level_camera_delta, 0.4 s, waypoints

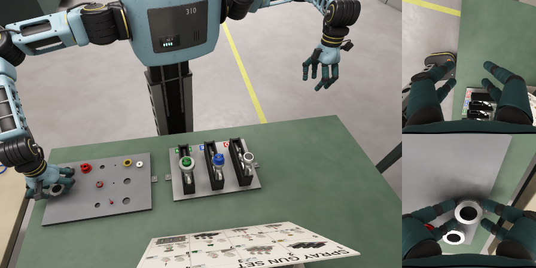R -467 710 351, 0 100 1, -92 0 -38, 40, tips 19 -28 113, 19 28 113, -19 28 112, -19 -28 112. L 406 499 664, 2 100 -9, 31 -9 -95, 49, tips 19 33 131, 19 -33 131, -19 -33 131, -19 33 131. Base. Camera 715, 1 77 64, 100 -1 0

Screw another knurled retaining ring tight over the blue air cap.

R500509499500500500499t500500500i500500500m500500500r500500500 L500500500500500500501t500501500i500499500m500499500r500500500 B500500500
